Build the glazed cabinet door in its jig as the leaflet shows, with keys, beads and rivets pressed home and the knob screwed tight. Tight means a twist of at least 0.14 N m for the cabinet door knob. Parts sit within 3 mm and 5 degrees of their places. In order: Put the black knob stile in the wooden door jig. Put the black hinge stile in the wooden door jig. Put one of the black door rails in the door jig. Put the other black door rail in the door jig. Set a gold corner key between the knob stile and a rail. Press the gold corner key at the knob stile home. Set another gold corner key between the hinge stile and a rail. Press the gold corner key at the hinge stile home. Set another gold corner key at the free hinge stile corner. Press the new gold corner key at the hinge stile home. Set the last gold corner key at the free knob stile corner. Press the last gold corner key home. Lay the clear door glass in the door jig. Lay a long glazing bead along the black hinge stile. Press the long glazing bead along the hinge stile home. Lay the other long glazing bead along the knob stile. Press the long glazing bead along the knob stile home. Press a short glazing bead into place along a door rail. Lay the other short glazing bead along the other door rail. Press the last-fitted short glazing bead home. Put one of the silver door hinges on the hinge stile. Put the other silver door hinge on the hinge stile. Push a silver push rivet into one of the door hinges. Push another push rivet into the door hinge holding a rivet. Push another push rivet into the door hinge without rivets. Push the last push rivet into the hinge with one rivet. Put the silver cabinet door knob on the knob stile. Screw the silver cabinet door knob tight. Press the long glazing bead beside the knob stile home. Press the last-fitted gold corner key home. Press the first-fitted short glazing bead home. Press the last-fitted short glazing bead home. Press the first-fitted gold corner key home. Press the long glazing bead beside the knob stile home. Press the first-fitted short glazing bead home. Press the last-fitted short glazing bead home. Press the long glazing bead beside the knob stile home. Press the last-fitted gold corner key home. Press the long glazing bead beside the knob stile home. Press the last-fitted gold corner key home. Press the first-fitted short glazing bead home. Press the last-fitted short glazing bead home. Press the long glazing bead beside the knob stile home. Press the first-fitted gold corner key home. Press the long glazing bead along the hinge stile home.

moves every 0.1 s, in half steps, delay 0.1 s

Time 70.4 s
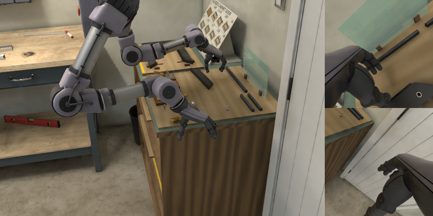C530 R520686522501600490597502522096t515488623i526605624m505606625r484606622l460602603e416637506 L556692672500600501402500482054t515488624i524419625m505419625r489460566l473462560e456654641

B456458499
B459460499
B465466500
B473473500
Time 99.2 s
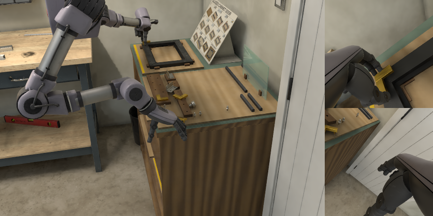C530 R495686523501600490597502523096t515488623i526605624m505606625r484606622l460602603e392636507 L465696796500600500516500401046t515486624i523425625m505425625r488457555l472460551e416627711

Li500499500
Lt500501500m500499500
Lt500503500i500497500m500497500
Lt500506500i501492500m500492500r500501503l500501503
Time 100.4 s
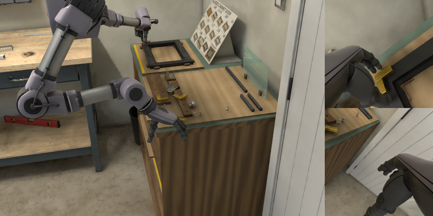C530 R495686523501600490597502523096t515488623i526605624m505606625r484606622l460602603e392636507 L465695795500600501517501401060t515491624i524416626m505415625r489460566l473462559e415627711

L502482499t500491500i499508500m500509500
L502490499t500489500i499510500m500510500
L500496500500510500500t500489500i499511500m500510500
L498498501500548500500t500498500i500502500m500502500
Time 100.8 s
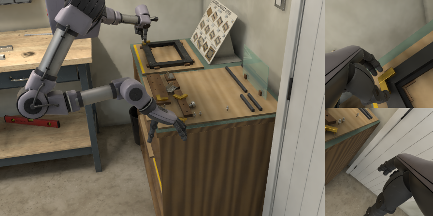C530 R495686523501600490597502523096t515488623i526605624m505606625r484606622l460602603e392636507 L465692795500600500516500401040t515480624i523426626m505426625r489460566l473462560e413625712

L498500501500584500500t501490498i500505499m500505499r500500498l500500498
L498500501498598501500t500499500i500503500m500502500r500500501l500501500
L502498499498596501500i500502500m500501500r500500501
L508498503499570498500t501493499i500505499m500504499r500500499l500500499
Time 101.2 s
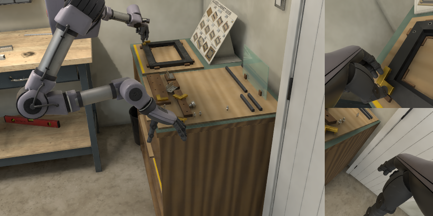C530 R495686523501600490597502523096t515488623i526605624m505606625r484606622l460602603e392636507 L465692795499600500462500408028t515474624i522431625m505431625r489460566l473463559e402618716

L515502504t500500501i500501500m500501500r500500499l500499500
L516508501499508498500t500502500i500499500r500500501
L510514497t499504501r500500501l500500501
L500514500
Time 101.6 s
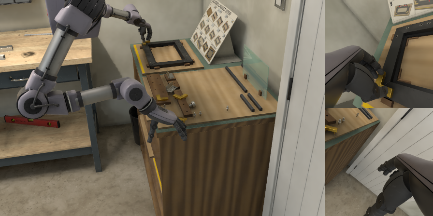C530 R495686523501600490597502523096t515488623i526605624m505606625r484606622l460602603e391636507 L468693795500600500442500419027t515474624i522432625m505432625r489460566l473462559e403615718

L497514499
L497516499
L495518498i500498501
L495518498
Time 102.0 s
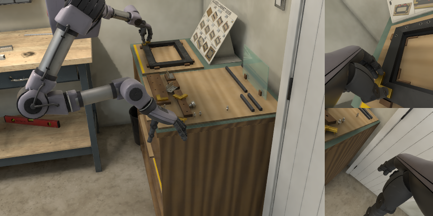C530 R495686523501600490597502523096t515488623i526605624m505606625r484606622l460602603e392636507 L468694796500600500442500419028t515476625i522433625m505433625r489460566l473462559e404617717

L495518498t500498499m500499501
Li500497501
hold
hold
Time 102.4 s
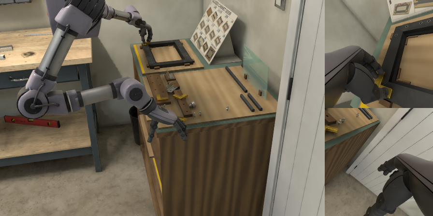C530 R495686523501600490597502523096t515488623i526605624m505606625r484606622l460602603e392636507 L468695796500600500442500419029t515476624i522433625m505432625r489460566l473462559e405618717

L494492496t499499500i501494501m500497500
L494470496
L499458498t500501500
L503462501i500501499
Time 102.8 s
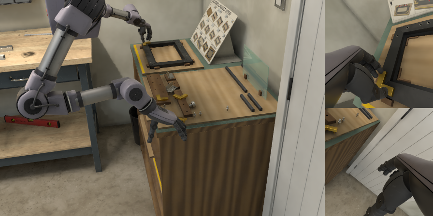C530 R495686523501600490597502523096t515488623i526605624m505606625r484606622l460602603e392636507 L467691795500600500442500418032t515475624i523428626m505429625r489460566l473462559e402615718

L502478499
hold
Li500501500m500501500
hold
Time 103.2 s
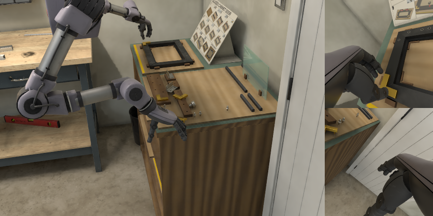C530 R495686523501600490597502523096t515488623i526605624m505606625r484606622l460602603e392636507 L468687795500600500442500418032t515476624i523430625m505430625r489460566l473462559e400610721

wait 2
B501497500
B503488500
B506475499
B509461499
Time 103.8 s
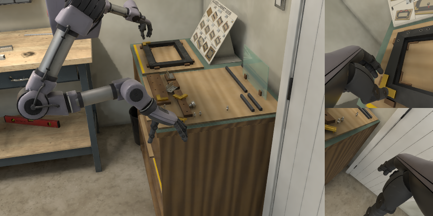C530 R496686521501600490597502523096t515488623i526605624m505606625r484606622l460602603e392636505 L468687794500600500442500419032t515476624i523430625m505430625r489460566l473462559e400610719

B512450499
B514442499
B515437499
B515435499
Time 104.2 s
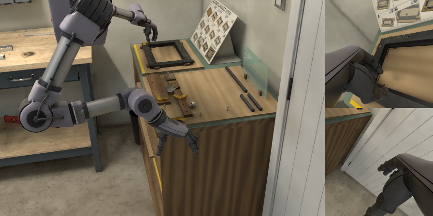C530 R504686501501600490597502522096t515488623i526605624m505606625r484606622l460602603e400636488 L478687773500600500442500419032t515476624i523430625m505430625r489460566l473462559e408610702

B515436499
B514440499
B512448499
B510458499
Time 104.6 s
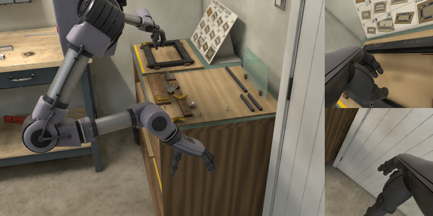C530 R515686476501599490598502522096t515488623i526605624m505606625r484606622l460602603e410636463 L489688748500600500442500419032t515476624i523430625m505430625r489460566l473462559e420610677

B507470499
B504483499
hold
hold
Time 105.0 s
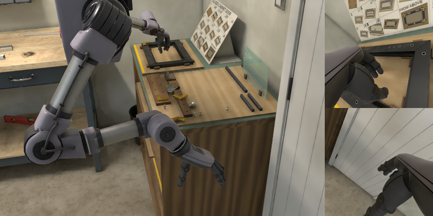C530 R519686465501600490598502522096t515488623i526605624m505606625r484606622l460602603e415636450 L494688738500600500441500419032t515476624i523430625m505430625r489460566l473462559e425610664

hold
hold
hold
hold
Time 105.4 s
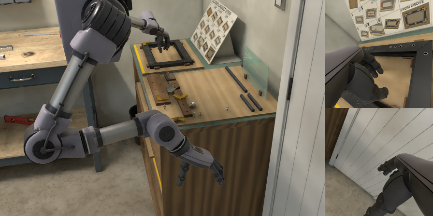C530 R519686466501600490598502522096t515488623i526605624m505606625r484606622l460602603e415636451 L494687739500600500441500419032t515476624i523430625m505430625r489460566l473462559e425610664

hold
L510496475500502500500t500498500i500503500m500503500
L520494450500504500500t500496499m500502499
L528490423500506500500t500500501i500501500m500501500
L533490410497506499500t500499500i500501500m500501500
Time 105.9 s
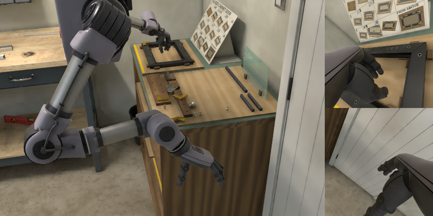C530 R519686466501600490598502522096t515488623i526605624m505606625r484606622l460602603e415636451 L496687734500600500440500420028t515474624i522432625m505432625r489460566l473462559e423608665

L536488399497506499500t501491498i500505499m500505499r500500498l500500499
L536488397497506499500t500499500i500501500m500501500r500500499l500500501
L535490395498506501500r500500501l500500501
L532492394498506501500r500500501
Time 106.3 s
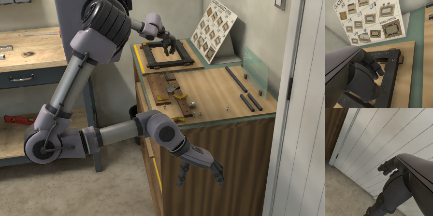C530 R519686466500600490598502522096t515488623i526605624m505606625r484606622l460602603e415636451 L503684714500600500437500422020t515469623i522435625m505435624r489460565l473462559e418602666

L529494394497506499500i500499500
L525494394497506499500i500499500
L521498395498506501500
L519500390498506501500
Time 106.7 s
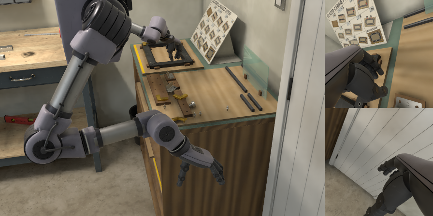C530 R519686466501600490598502522096t515488623i526605624m505606625r484606622l460602603e415636451 L509683693500600499434499425026t515473624i522433625m505433625r489460566l473462560e415608662

L512504391498506501500
L508506391500506500500
L502510389
L497514392500504500500
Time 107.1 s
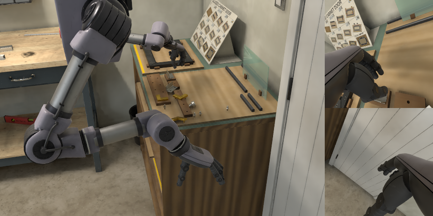C530 R519686466501600490598502522096t515488623i526605624m505606625r484606622l460602603e415637451 L512683670500600499431499428026t515474624i522433625m505433625r489460566l473462560e412627647

L494516394
L489518394500504500500
L487518394
L484522396500502500500
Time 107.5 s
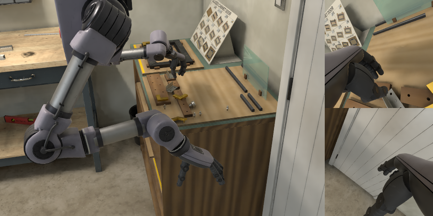C530 R519686466501599490598502522096t515488623i526605624m505606625r484606622l460602603e415637451 L511686648500600500429500429026t515474624i522433625m505433625r489460566l473462560e412645618

L486526413500502500500l500500499
L488528432
L492528462
L495528482
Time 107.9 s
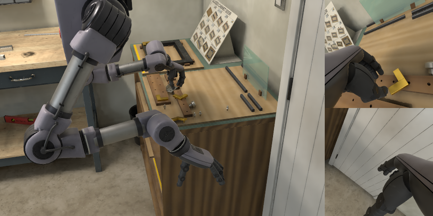C530 R519686466501599490598502522096t515488623i526605624m505606625r484606622l460602603e415636451 L508691630500600500429500430026t515474624i522433625m505433625r489460566l473462559e413651588

L498518496
hold
hold
hold
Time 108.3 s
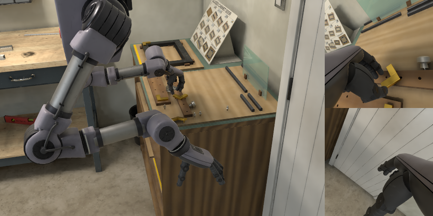C530 R519686466501600490598502522096t515488623i526605624m505606625r484606622l460602603e415636451 L507694628500600500428500430026t515474624i522433625m505433625r489460566l473462559e412650584

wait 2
L501500502
hold
L501500502
hold
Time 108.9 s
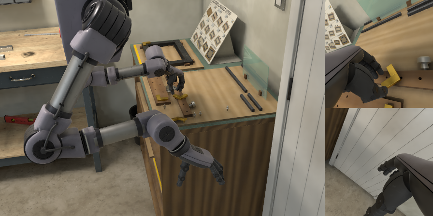C530 R519686466501600490598502522096t515488623i526605624m505606625r484606622l460602603e415636451 L507694628500600500428500430026t515474624i522433625m505433625r489460566l473462559e412650585

hold
L500514500
L497526499500498500500t500498500i500501500m500501500
L497528499t500495500i500504500m500504500
L499522498t500495500i500504500
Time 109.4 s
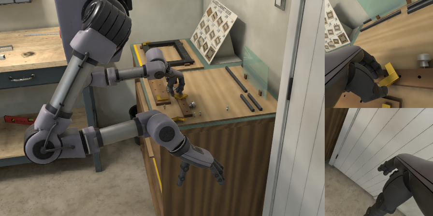C530 R519686466501600490598502522096t515488623i526605624m505606625r484606622l460602603e415636451 L507698628500600500429500430024t515473624i522433625m505434625r489460566l473462559e412650585

L500512500t500495500i500505500m500504500
Lt500496500i500505500m500504500
Lt500501500i500505500m500505500
Lt500499500i500501500m500501500
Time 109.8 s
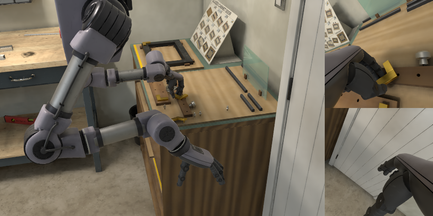C530 R519686466501600490598502522096t515488623i526605624m505606625r484606622l460602603e415636451 L507700628500600500429500429016t515469625i522438626m505438625r489460566l473462559e412650585

Lt501490497i500504498m500503498r500500499
Lt502480494i499507498m500506497r500500497l500500498
Lt503475490i499511496m500510495
Lt502477491r500500497l500500497
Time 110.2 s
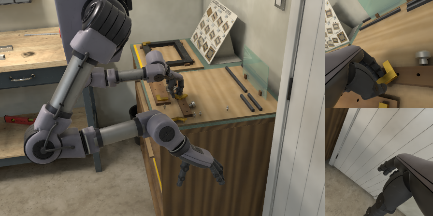C530 R519686466501600490598502522096t515488623i526605624m505606625r484606622l460602603e415636451 L507700628500600500429500429013t515467624i522439625m505439625r489460564l473462558e412650585

L500498500i499512496r500500497
L500476500m500511495l500500498
L503450505503498501500t503478492r500500497l500500498
L509436527504492500500
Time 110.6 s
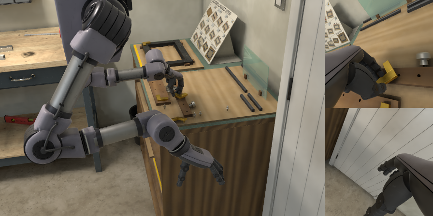C530 R519686466501600490598502522096t515488623i526605624m505606625r484606622l460602603e415636451 L507697628500600500429500429013t514466624i522439625m505439625r489460561l473462555e412650585

L514436555509484500500r500499497l500499498
L521446586512474501500
L524456602514468502500
L526466610514466502500r500499499l500499498
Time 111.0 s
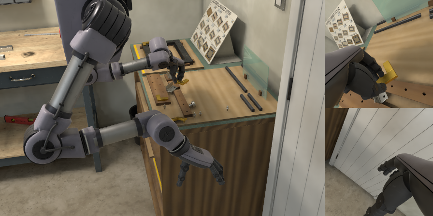C530 R518686466500600490598502522096t515488623i526605624m505606625r484606622l460602603e415636450 L510685641499600506440505421013t515466624i522439625m505439625r488459557l473462553e416652594

L524472611513468503500
L524480615508466503500
L523486614505466502500r500499499l500499499
L521492617503466501500
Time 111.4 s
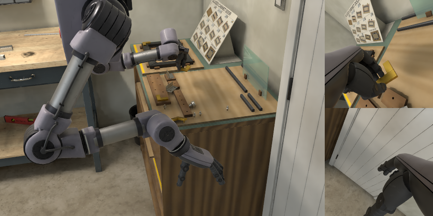C530 R519686466501600490598502522096t515488623i526605624m505606625r484606622l460602603e415636450 L515680664496599512460509409013t515466624i522439625m505439625r488458557l472461551e426650616

L519498618500468500500
L517506619496468497500
L516510617496468496500
L515514615495468494500
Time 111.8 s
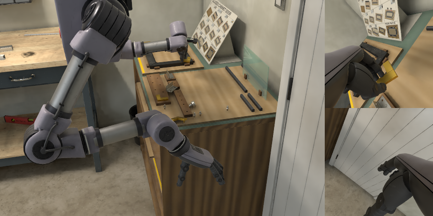C530 R519686466501600490598502522096t515488623i526605624m505606625r484606622l460602603e415636450 L519680688494599509482508402013t515466624i522439625m505439625r488457556l472460551e437644634

L515518618492468493500
L514522616491470491500
L514524616493472490500
L511530597494476492500
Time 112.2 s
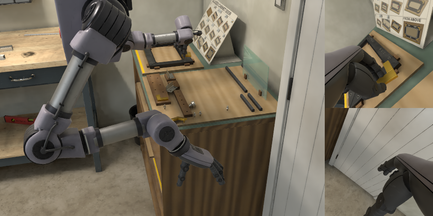C530 R519686466501600490598502522096t515488623i526605624m505606625r484606622l460602603e415636450 L521684711498600502504502400013t515466624i522439625m505439625r488457556l472460551e450637643

L509536576496480493500
L505538545497488495500
L502536517
L501524502502500499500
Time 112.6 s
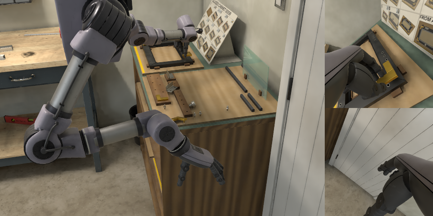C530 R519686466501600490598501522096t515488623i526605624m505606625r484606622l460602603e415636451 L523689725502600498516498401013t515466624i522439625m505439625r488457556l472460551e465631646

hold
hold
hold
L502504499504496500500
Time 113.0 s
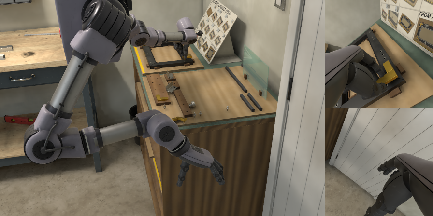C530 R519686466501600490598502522096t515488623i526605624m505606625r484606622l460602603e415636451 L523692725502600498516498401013t515466624i522439625m505439625r488457556l472460551e467631645

L504506498507492501500
L504506498
L502506499
L498506501
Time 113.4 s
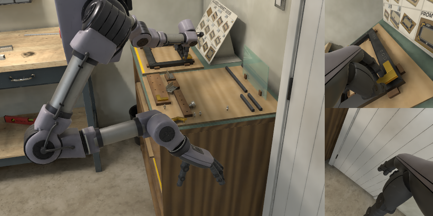C530 R519686466501600490598502522096t515488623i526605624m505606625r484606622l460602603e415636451 L524693725502600502520501402013t515466624i522439625m505439625r488457556l472460551e468632643

L500508500
L500510500
L500510500
L500508500
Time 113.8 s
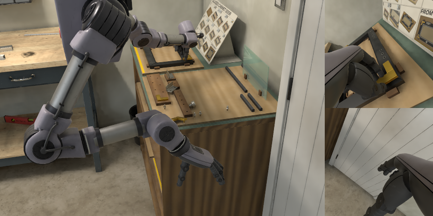C530 R519686466501600490598502522096t515488623i526605624m505606625r484606622l460602603e415636451 L524695725502600502519501402013t515466624i522439625m505439625r488457556l472460551e469632643

hold
hold
L497502499
hold
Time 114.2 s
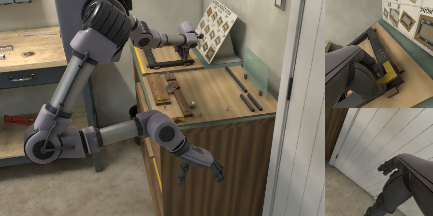C530 R519686466501600490598502522096t515488623i526605624m505606625r484606622l460602603e415636451 L524696725502600502519501402013t515466624i522439625m505439625r488457556l472460551e470632643

hold
L500502500t503484495i499509497m500508497
Lt501494499i500503499m500503499
Lt499500500i500499500m500499500
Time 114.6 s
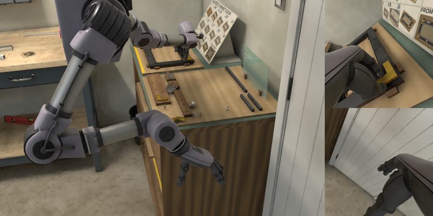C530 R519686466501600490598502522096t515488623i526605624m505606625r484606622l460602603e415636451 L523696725502600502519501402013t515467624i522439625m505439625r488457556l472460551e470632643

Lt500500499
Lt500500499i500499500m500499500
Lt500501500i500499500m500499500
Lt500503500i500497500m500497500
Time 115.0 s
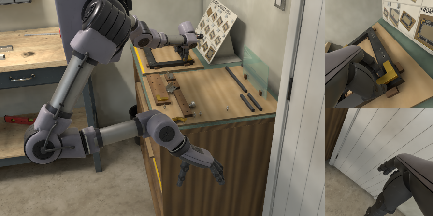C530 R519686466501600490598502522096t515488623i526605624m505606625r484606622l460602603e415636451 L523696725502600502519501402017t515469624i522437626m505437625r488457556l472460551e470632643

Lt500507500i501494500m500494500r500501503l500501502
L500498500t500505500r500502506l500501504
Li500497500r500503507l500501504
Lr500501506l500501505
